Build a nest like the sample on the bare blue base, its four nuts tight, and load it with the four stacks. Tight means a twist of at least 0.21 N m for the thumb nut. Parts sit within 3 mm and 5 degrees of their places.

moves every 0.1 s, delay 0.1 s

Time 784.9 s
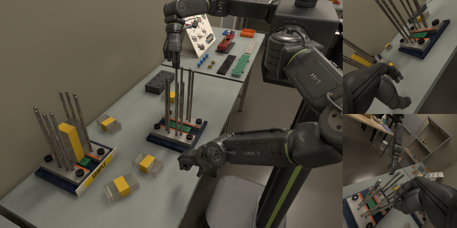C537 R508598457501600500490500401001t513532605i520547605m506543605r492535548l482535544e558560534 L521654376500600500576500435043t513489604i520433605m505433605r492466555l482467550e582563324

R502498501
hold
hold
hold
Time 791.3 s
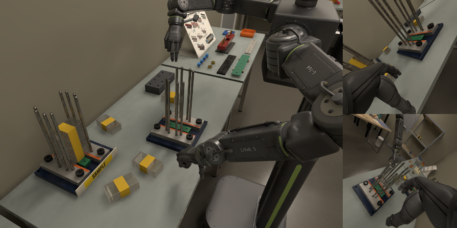C537 R508599484499600500480500402070t512498605i520581605m505581605r492534556l482533550e571562550 L521651376500600499569500428076t513505605i520416606m505417606r492466555l482467550e576555324

R502535527500504500500e514515511 L499491500500509500500
R501535525500503500500 L499491500500509500500
R501537527501504500500 L499490501500511500500
R501541529500504500500 L499489502500513500500
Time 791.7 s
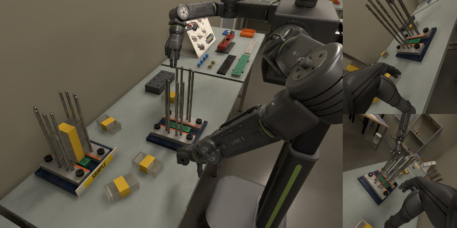C537 R509612494500600500475500403076t512495604i520583605m505583605r492534556l482533550e576568555 L520648375499600499561500421076t513505605i520416606m505416606r492466555l482467550e562541329

R502544528500505500500 L500487503500514500500
R502545525500504501500 L501487503500514499500
R502543520501503501500 L501487502500513499500
R502540515501502501500e504516498 L500487500500513499500
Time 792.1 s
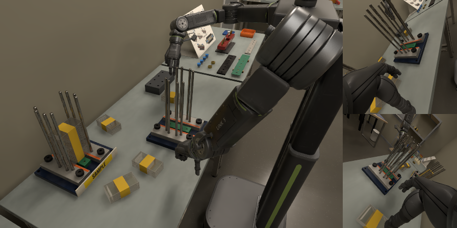C537 R508627503500600500470499405076t512495604i520583605m505583605r492534556l482533550e580576557 L519644376499600499548500412076t513505605i520416606m505416606r492466555l482467550e550532336

R502538508e501515496 L499488500500512500500
R503536502500501500500e499515495 L499489500500511500500
R502535499 L500491500500509500500
R502534498 L500491500500508500500
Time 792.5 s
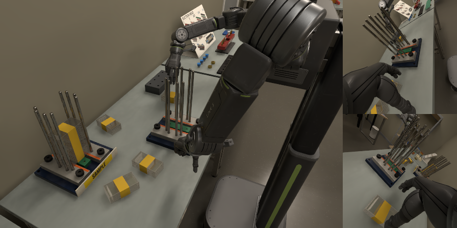C537 R508640507499600500468500405076t512495604i520583605m505583605r492534556l482533550e581581556 L518640376499600499535499406076t513505605i520416606m505416606r492466555l482467550e545526342

R501530498 L501493501500507500500
R501526498 L501494501500506500500
R501519499 L501495500500504500500
R501512500 L501496500500503500500
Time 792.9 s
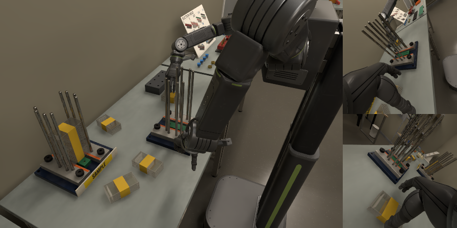C537 R509652506500600500468500405076t512495604i520583605m505583605r492534556l482533550e581587553 L518637376499600499526499404076t513505605i520416606m505416606r492466555l482467550e542523346

R501506501
R501502501
hold
hold
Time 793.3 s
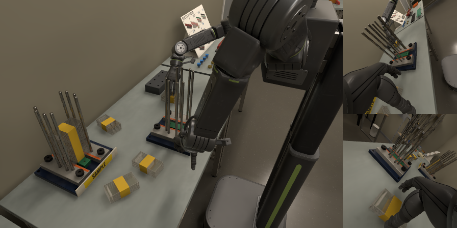C537 R508655506499600500468500405076t512495604i520583605m505583605r492534556l482533550e580589552 L518637376500600499524499403076t513505605i520416606m505416606r492466555l482467550e542522347

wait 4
L502499501
hold
hold
hold
R502502500
R501505500
R501509500
R501513500
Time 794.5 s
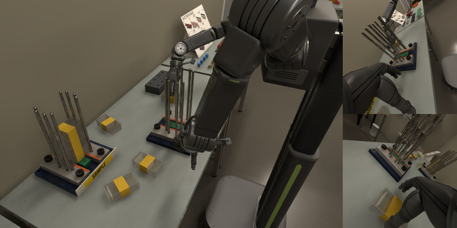C537 R508656506499600500468500405076t512495604i520583605m505583605r492534556l482533550e580590552 L518637376500600499524499403076t513505605i520416606m505416606r492466555l482467550e542522347

R501516500
R501518500
R501518501
R501517501
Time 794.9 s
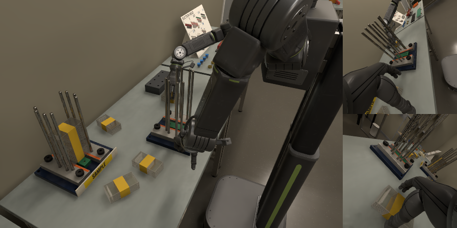C537 R508662506500600500468500405076t512495604i520583605m505583605r492534556l482533550e580592550 L518637376500600499524499403076t513505605i520416606m505416606r492466555l482467550e542522347

R501513501
R501508501
R501504501
hold
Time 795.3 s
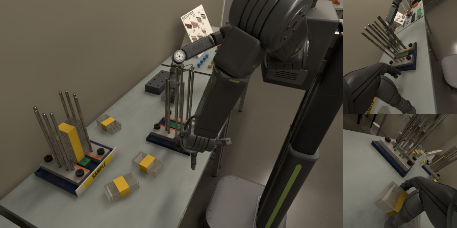C537 R508666506500600500468500405076t512495604i520583605m505583605r492534556l482533550e579595548 L518637376500600499524499403076t513505605i520416606m505416606r492466555l482467550e542522347

R501500500
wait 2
Rt500505500i500496500m500495500
hold
Ri500496500m500495500
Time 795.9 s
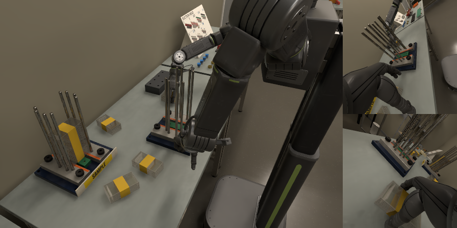C537 R508667506499600500468500405070t512498605i520581606m505581605r492534556l482533550e579596547 L518637376500600499524499403076t513505605i520416606m505416606r492466555l482467550e542522347

Rt500504500i500496500m500495500
Rt500504500i500496500m500495500
Rt500505500i500496500m500495500
Rt500504500i500496500m500495500
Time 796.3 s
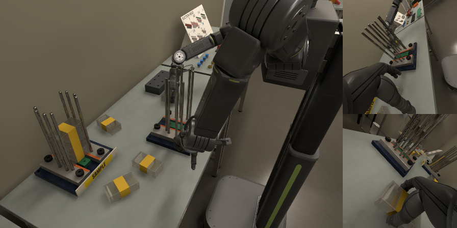C537 R508667506499600500468500405060t512503605i520576606m505575605r492534556l482533550e579596547 L518637376500600499524499403076t513505605i520416606m505416606r492466555l482467550e542522347

Rt500504500i500496500m500495500
Rt500504500i500496500m500495500
Rt500499500i500496500m500500499
Rt500499500i500496500m500501500
Rt500501500i500501500m500499500
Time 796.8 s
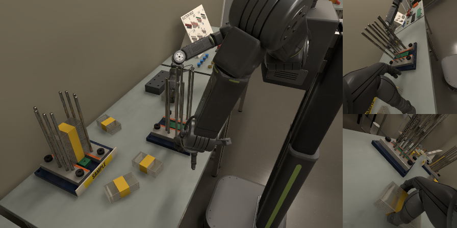C537 R508667506499600500468500405053t512505605i520571606m505571605r492534556l482533550e579596547 L518637376500600499524499403076t513505605i520416606m505416606r492466555l482467550e542522347

Rt501510500i500498500m500495500r500500499l500500499
Rt501519499i500494500m500491499r500500497l500500498
Rt501523497i499490499m500489498l501500498
Ri499490499l501500498
Ri499488499m500488498r500500498l501500498
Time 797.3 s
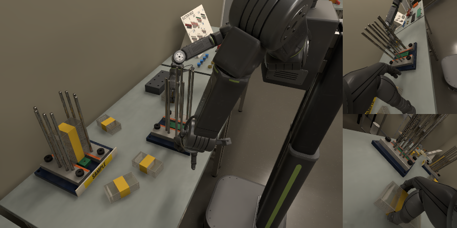C537 R508667506499600500468500405050t513508605i520570606m505570605r492534553l482533548e579596547 L518637376500600499524499403076t513505605i520416606m505416606r492466555l482467550e542522347

Rt501521497r500500498l500500498
R501498501r500500498l500500498
R501496501i499489499r500500498l500500498e498495501
R502492500
R503488500r500500498l500501498
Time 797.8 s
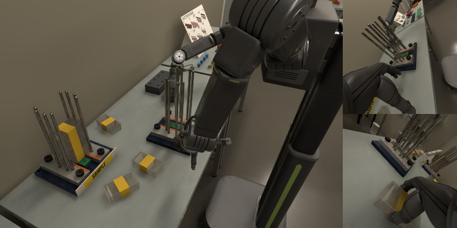C537 R508666506499600500468500405050t513507605i520570606m506570605r492534550l483533545e579595547 L518637376500600499524499403076t513505605i520416606m505416606r492466555l482467550e542522347

R503483500
R502479501
R503477501500502500500r500501499l500501499
R505477504500504500500
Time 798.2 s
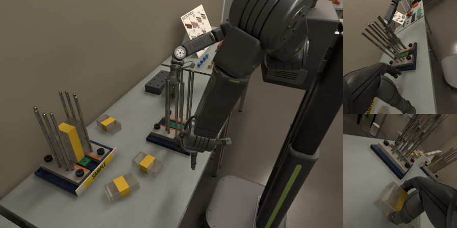C537 R508660506499600500468500405050t513507605i520570606m506570605r492534549l482534544e580592550 L518637376500600499524499403076t513505605i520416606m505416606r492466555l482467550e542522347

R508477506500508500500
R511478510500512500500
R513478512499515500500r500501499
R515480515499517500500e522482520
